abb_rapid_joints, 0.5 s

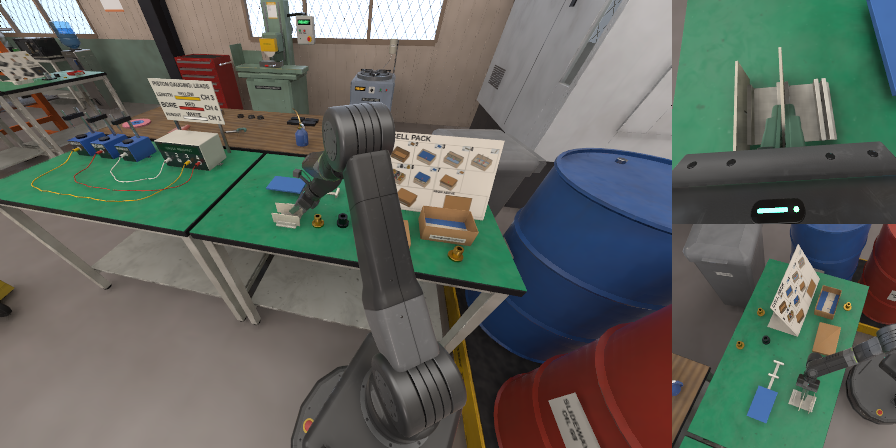R joints -57 50 66 48 49 -85, 346 599 38, -28 61 -74, 91 42 0, 3. Torso joints 405. Base. Camera -103 51 602, 59 44 -68, 60 -80 0
MoveAbsJ [-57.3,49.9,66.2,48.2,49.3,-85.1], vmax, fine, tool0;
g_MoveTo 2.6;
Set_torso [405.1];
Set_base [0.0,0.0,0.0];

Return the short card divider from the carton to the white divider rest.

MoveAbsJ [-57.8,50.0,66.1,47.2,49.1,-84.1], vmax, fine, tool0;
g_MoveTo 17.6;
Set_base [0.0,0.1,0.0];
